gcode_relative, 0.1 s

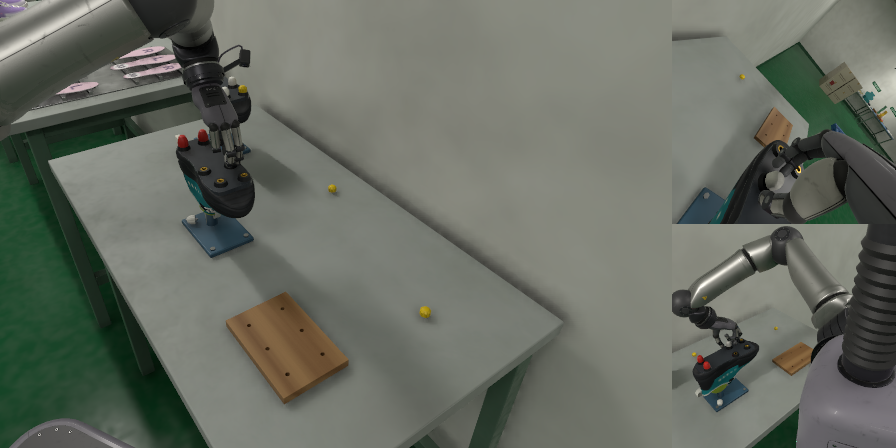R 428 -285 187, 0 -1 -100, -64 -77 1, 25, tips 12 21 104, 20 58 105, 5 59 106, -9 33 56. Base. Camera -194 -743 619, 73 31 -61, 40 -92 2

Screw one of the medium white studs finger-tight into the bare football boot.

G91 G1 X0.1 Y-0.3 Z-0.1 A0.0 B-0.1 C12.8 S25.4
